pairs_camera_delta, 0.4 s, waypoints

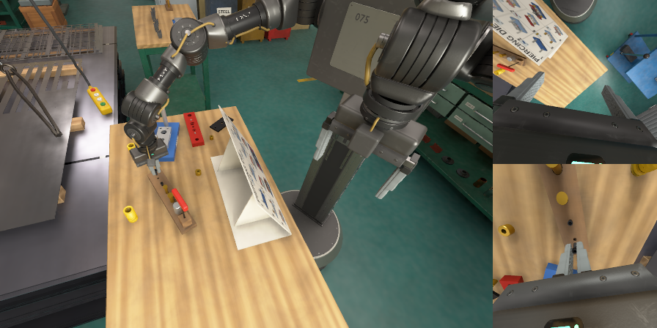R -336 23 902, -7 66 75, -80 42 -43, 9. L 180 11 426, -6 65 76, 74 54 -40, 110. Base. Camera 1635, 6 -65 -76

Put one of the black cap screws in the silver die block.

R: position x=+5 y=-83 z=-38 rotation rx=-0.4 ry=+6.5 rz=+6.9 grip=-8 | L: position x=+0 y=+0 z=+0 | base forward=+0 left=+0 turn_left=+0.0
